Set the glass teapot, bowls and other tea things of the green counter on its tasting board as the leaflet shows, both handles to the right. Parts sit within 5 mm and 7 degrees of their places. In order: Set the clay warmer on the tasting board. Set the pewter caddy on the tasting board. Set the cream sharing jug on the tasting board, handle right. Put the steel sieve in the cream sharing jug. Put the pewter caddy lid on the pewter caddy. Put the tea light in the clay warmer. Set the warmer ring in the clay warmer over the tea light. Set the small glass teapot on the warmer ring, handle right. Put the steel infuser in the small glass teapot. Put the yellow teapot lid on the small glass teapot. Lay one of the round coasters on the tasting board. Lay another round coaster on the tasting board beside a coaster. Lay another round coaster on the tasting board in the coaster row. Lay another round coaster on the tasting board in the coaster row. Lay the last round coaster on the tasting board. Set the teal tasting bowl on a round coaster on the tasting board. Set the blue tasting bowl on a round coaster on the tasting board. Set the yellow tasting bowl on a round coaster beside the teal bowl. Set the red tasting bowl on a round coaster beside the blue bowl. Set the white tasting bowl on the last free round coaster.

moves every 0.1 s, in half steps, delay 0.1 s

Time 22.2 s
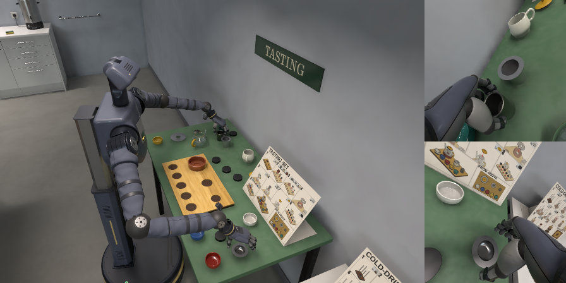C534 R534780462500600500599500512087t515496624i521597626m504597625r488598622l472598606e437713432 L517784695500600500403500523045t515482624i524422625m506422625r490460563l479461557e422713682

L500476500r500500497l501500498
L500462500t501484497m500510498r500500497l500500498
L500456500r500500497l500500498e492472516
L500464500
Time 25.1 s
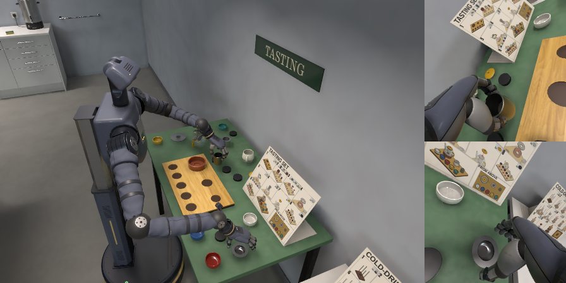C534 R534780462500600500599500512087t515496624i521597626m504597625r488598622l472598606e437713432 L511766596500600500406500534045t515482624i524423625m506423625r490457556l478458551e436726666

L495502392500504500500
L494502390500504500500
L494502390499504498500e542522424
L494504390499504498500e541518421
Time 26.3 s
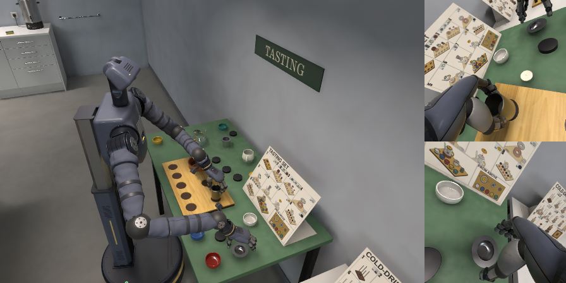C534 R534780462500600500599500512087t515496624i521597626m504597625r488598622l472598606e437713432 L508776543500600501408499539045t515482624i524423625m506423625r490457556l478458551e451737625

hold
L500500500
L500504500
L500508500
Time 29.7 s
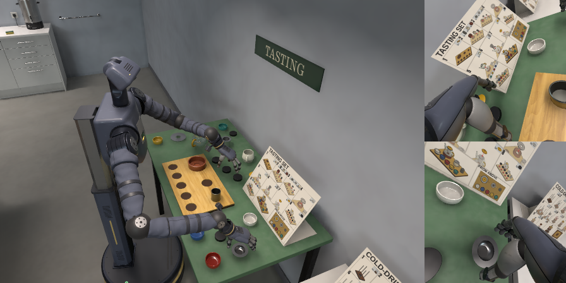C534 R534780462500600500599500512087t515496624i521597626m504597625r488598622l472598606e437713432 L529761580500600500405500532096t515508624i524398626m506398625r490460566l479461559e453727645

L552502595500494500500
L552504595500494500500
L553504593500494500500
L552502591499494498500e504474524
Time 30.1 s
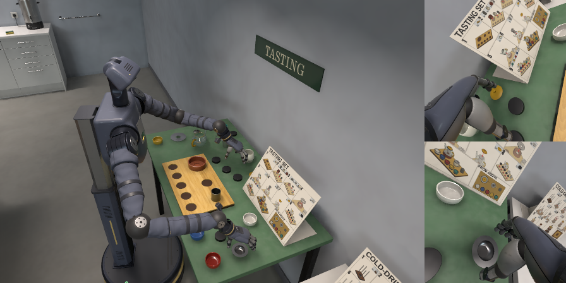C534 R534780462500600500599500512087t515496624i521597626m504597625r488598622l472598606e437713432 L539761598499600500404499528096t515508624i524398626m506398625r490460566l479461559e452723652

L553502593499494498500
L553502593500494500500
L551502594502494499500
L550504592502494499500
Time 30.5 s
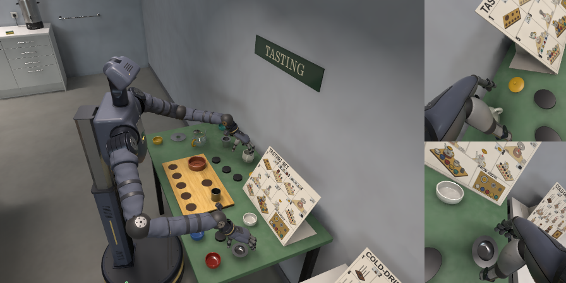C534 R534780462500600500599500512087t515496624i521597626m504597625r488598622l472598606e437713432 L551762618499600500403499524096t515508624i524398626m506398625r490460566l479461559e454717655

L548512586500494500500
L544518575499494498500
L530532553
L516540528
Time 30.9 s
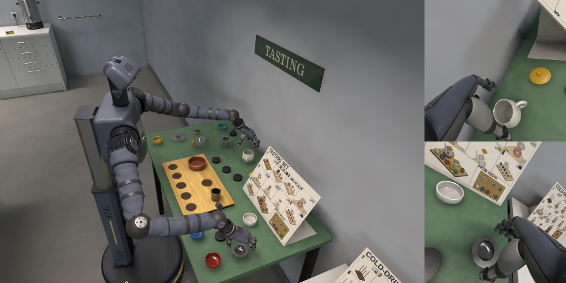C534 R534780462500600500599500512087t515496624i521597626m504597625r488598622l472598606e437713432 L561767634500600500402500520096t515508624i524398626m506398625r490460566l479461559e459714652

L505530511
hold
hold
hold
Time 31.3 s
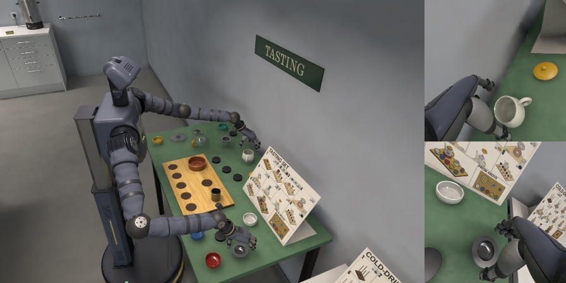C534 R534780462500600500599500512087t515496624i521597626m504597625r488598622l472598606e437713432 L561770635500600500402500520096t515508624i524398626m506398625r490460566l479461559e459715651

L500520500
L500538500
L500546500
L500542500
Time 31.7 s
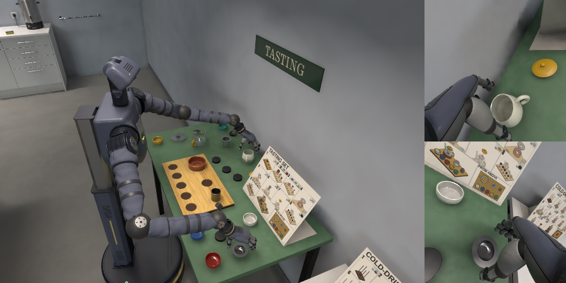C534 R534780462500600500599500512087t515496624i521597626m504597625r488598622l472598606e437713432 L561776635500600500402500520096t515508624i524398626m506398625r490460566l479461559e459717649

L499540498
L500534500
L500520500
hold
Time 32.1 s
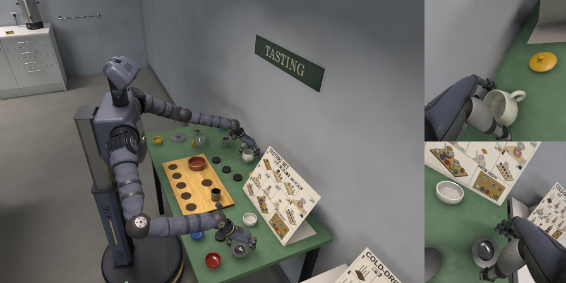C534 R534780462500600500599500512087t515496624i521597626m504597625r488598622l472598606e437713432 L561783635500600500402500520096t515508624i524398626m506398625r490460566l479461559e460718645

hold
Lt500495500i500503500m500504500
Lt500487500i500511500m500512500
Lt500488500i500511500m500512500
Lt500489500i500509499m500512500
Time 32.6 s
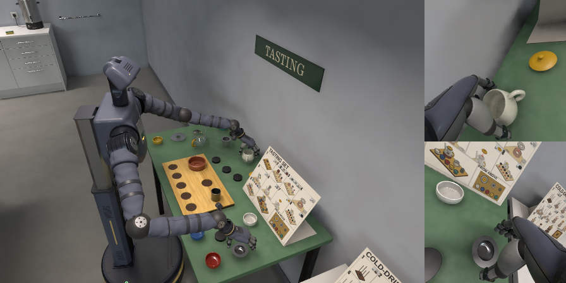C534 R534780462500600500599500512087t515496624i521597626m504597625r488598622l472598606e437713432 L561783635500600500402500520078t515499625i524406626m506406625r490460566l479461559e460718645

Lt500495500i500509500m500506500
Lt499500500i500504500m500505500
Lt500489500r500500499
Lt501477499i499506500m500507499r500500497l500500497
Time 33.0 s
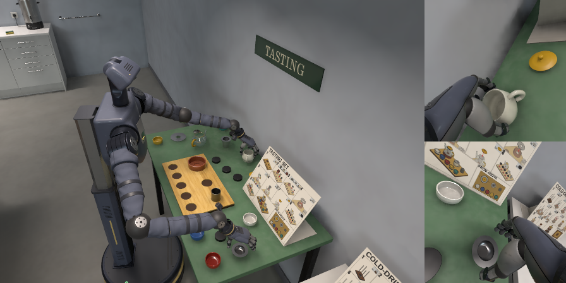C534 R534780462500600500599500512087t515496624i521597626m504597625r488598622l472598606e437713432 L561783635500600500402500520069t515496624i524413626m506413626r490460566l479461559e460718645

L500498500t502469496i499510500m500511498
L500484500i499512500m500512498r500500497
L500468500i499514499m500514497r500500497l501499498
L501458502l501499498
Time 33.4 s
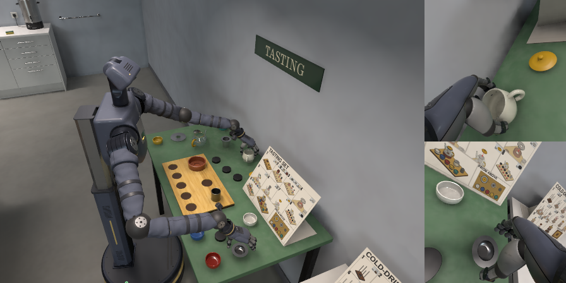C534 R534780462500600500599500512087t515496624i521597626m504597625r488598622l472598606e437713432 L561781635500600500402500520065t515491624i524411626m506412625r490460562l479460556e460718647

L500458500m500515498r500500497l501499498
L500472500t502474497i498512500m500513498l500500498
Lt502475497r500499497l500500498
Lt502477498i498511500m500512499l500500498
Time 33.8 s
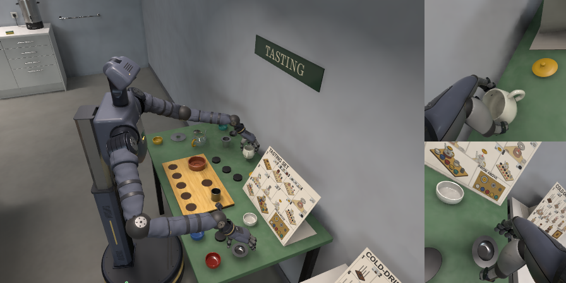C534 R534780462500600500599500512087t515496624i521597626m504597625r488598622l472598606e437713432 L561775635500600500402500520065t515492624i524412625m506412625r490460559l479460554e459717649

Lr500499498l500499498
L497494499t501477498i499511500m500511499r500499498
L493474494500498500500
L486456486500494500500t501474497i499512500m500513498r499499499e486492529
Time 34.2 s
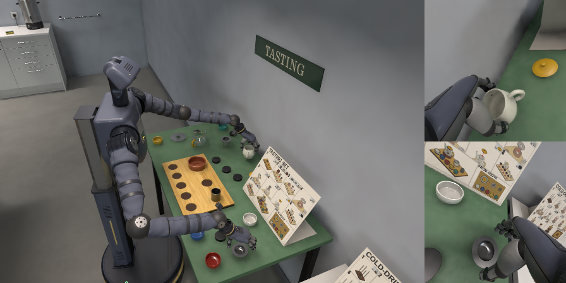C534 R534780462500600500599500512087t515496624i521597626m504597625r488598622l472598606e437713432 L561774635500600500402500520065t516492625i524412625m506412625r490459556l478459551e459716650

L466452469500490500500t501473497i499513500r499498499
L445462451500484500500t501473496m500514498
L431482437501480502500
L426496431501478502500
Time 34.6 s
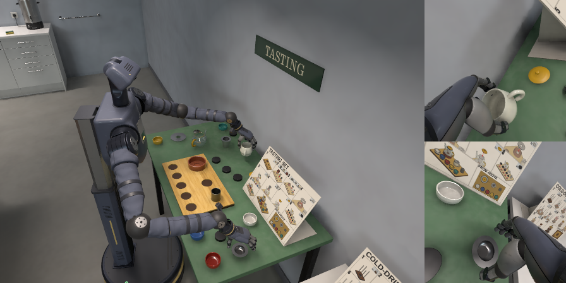C534 R534780462500600500599500512087t515496624i521597626m504597625r488598622l472598606e437713432 L550765625500600500400500509065t515492625i524412626m506412625r490457556l478458551e452719658

L423504428498478501500
L423506428498478501500
L423506428501478502500
L423504428501478502500
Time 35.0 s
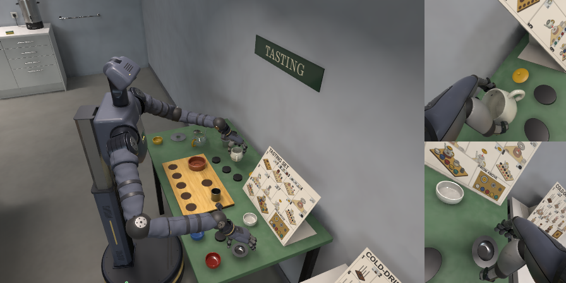C534 R534780462500600500599500512087t515496624i521597626m504597625r488598622l472598606e437713432 L536766612501600500400501494065t515492624i524412626m506412625r490457556l478458551e445726657

L423504428499478503500t501475497m500513498
L423506428499478503500
L425506427501478502500e494534459
L425506427501478502500t501476497i498512499e496532452
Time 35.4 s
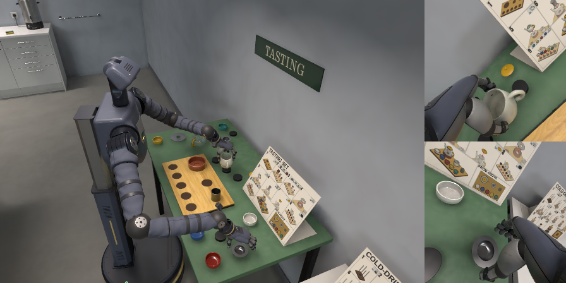C534 R534780462500600500599500512087t515496624i521597626m504597625r488598622l472598606e437713432 L519766597500600500403500478065t515492624i524412626m506412625r490457556l478458551e442734650

L422506426501476502500m500512498e495534446
L423508428501478502500
L430514434501480502500t501477497i499511500
L439524441501482502500
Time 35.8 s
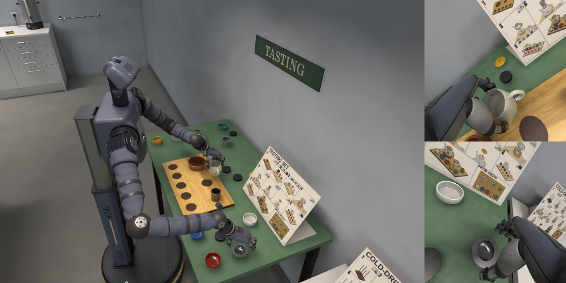C534 R534780462500600500599500512087t515496624i521597626m504597625r488598622l472598606e437713432 L503768581500600500408500462065t515492624i524412625m506412625r490457556l478458551e440741638

L458536461500488500500
L479540480500494500500t500478498
L493528494
L497510499
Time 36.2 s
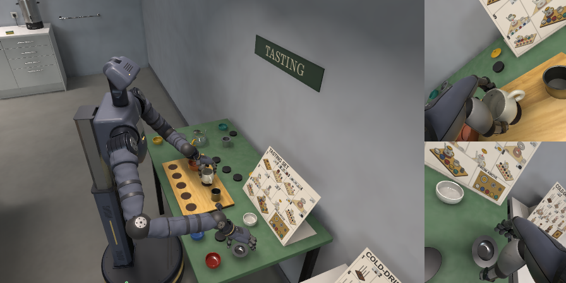C534 R534780462500600500599500512087t515496624i521597626m504597625r488598622l472598606e437713432 L495775574500600500411500454065t515492624i524412625m506412625r490457556l478458551e436745633

hold
Lt501474497i498511500
L500500500
L500504500
L503510501t502473496i499513499m501513498
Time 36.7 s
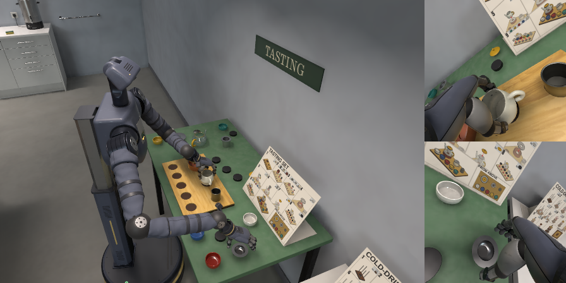C534 R534780462500600500599500512087t515496624i521597626m504597625r488598622l472598606e437713432 L495776574500600500411500455065t515492624i524412626m506412625r490457556l478458551e436745633

L503512501
L500512500
L497510499i498512500m500513498
L498508501t502475497
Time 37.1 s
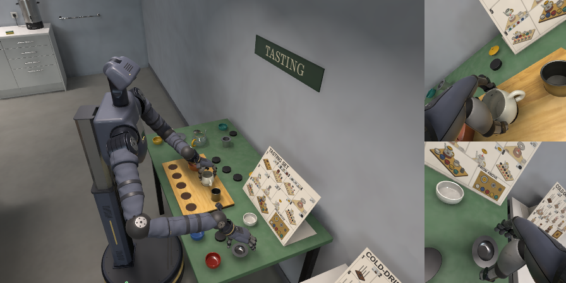C534 R534780462500600500599500512087t515496624i521597626m504597625r488598622l472598606e437713432 L495779574500600500411500455065t515492624i524412625m507412625r490457556l478458551e435746633

Lt502477497i498511500m500512498
Lt501478498
Li499511500m500511499
Li499510500
Lt501483499i499508500m500508499
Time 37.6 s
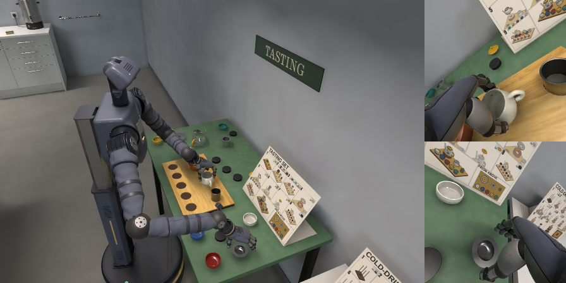C534 R534780462500600500599500512087t515496624i521597626m504597625r488598622l472598606e437713432 L495779574500600500411500455068t515494624i524411625m506411625r490457556l478458551e435746633

Lt500494500i499502500m500503500
Lt500501500i500499500m500499500
Lt500502500i500498500m500498500
Lt500503500i500497500m500497500
Lt500503500i500496500m500496500
Lt500512500i500489500m500489500r500502504l500501502
Lt500510500i500492500m500492500r500501504l501502505
Lr500502507l500501504
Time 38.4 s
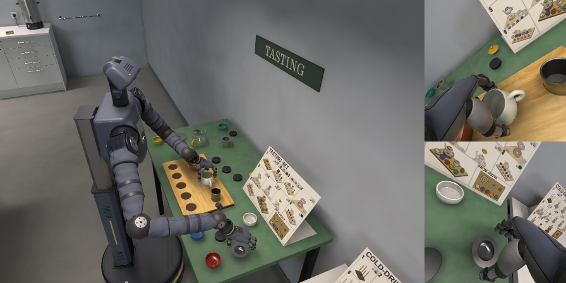C534 R534780462500600500599500512087t515496624i521597626m504597625r488598622l472598606e437713432 L495779574500600500411500455089t515505625i524401626m506402626r490458559l478460553e435746633

Lt500501500r500500504
L500496500r500500503l500500502
L500474500r500500502e515492500
L500448500r500500502e523488499
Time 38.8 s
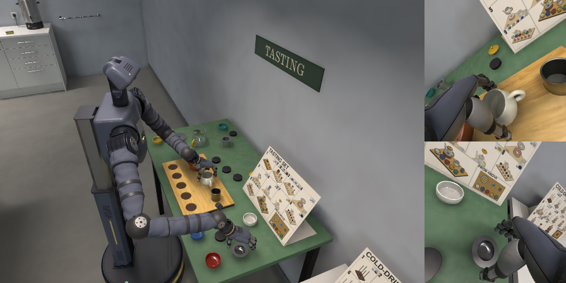C534 R534780462500600500599500512087t515496624i521597626m504597625r488598622l472598606e437713432 L495777574500600500411500455091t515506625i524401625m506401625r490459563l478460557e436745633

L499424509r500500502l500500502e525484503
L497414525t500497500i500504500m500504500r500501502l501501503e524482512
L492432555t500489500i500512500m500512500l501501502e507482538
L487460583t500489500i500511500m500512500e482484566
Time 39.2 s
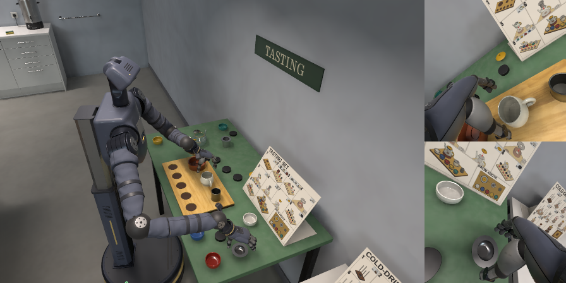C534 R534780461500600500599500512087t515496624i521597626m504597625r488598622l472598606e437713432 L495761580500600500411500455081t515502625i524406626m506406625r490460566l479461560e440742637

L483486602t500490500i500511500m500512500e459482586
L482502609t500490500i500511500m500512500e444480594
L482508609t500490500i500511500m500512500e435474596
L484508608t500491500i500512500m500512500e432464593
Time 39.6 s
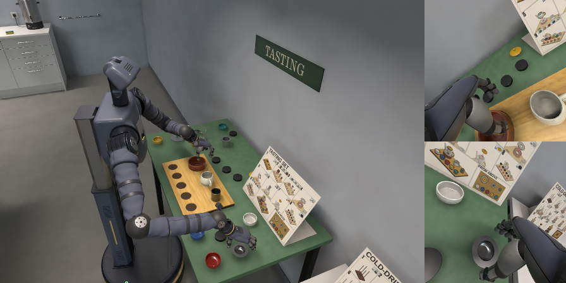C534 R534780462500600500599500512087t515496624i521597626m504597625r488598622l472598606e437713432 L491760603500600500411500455052t515488625i524421626m506422626r490460566l479461560e429737657

L484508608t500491500i500512500m500510500e429454590
L485508610t500490500i500506500m500505500e426444584
L483506611t500497500e425434580
L482506609t500494499i499505499m500505499r500500499l500500499e426424573
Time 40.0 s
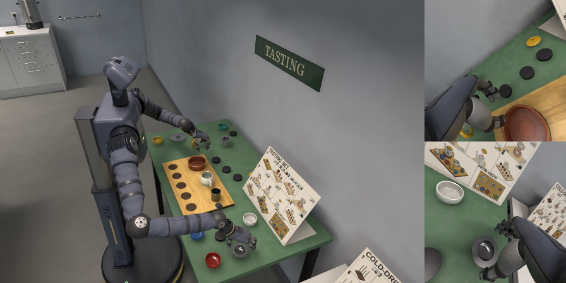C534 R534780462500600500599500512087t515496624i521597626m504597625r488598622l472598606e437713432 L488762626500600500411500455033t515478625i524431626m506431626r490460566l479461560e413726676

L484508608i500502500m500502500r501500500l500499500e430414567
L484508608t500493498i499503499m500503499r500500499e435404559
L482508609t501488498i499505499m500504499r500500497l500499498
L483506611t500500501i500499500m500499500r500500501l500501500
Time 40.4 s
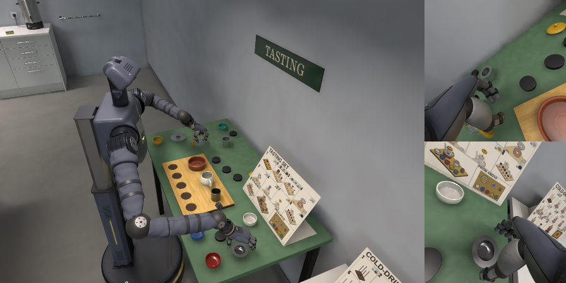C534 R534780462500600500599500512087t515496624i521597626m504597625r488598622l472598606e437713432 L484764653500600500411500455017t516468623i523437625m506436624r490460564l478460558e399705689

L485508610l500501501
L484506608r500500502
L484506608
L484506608
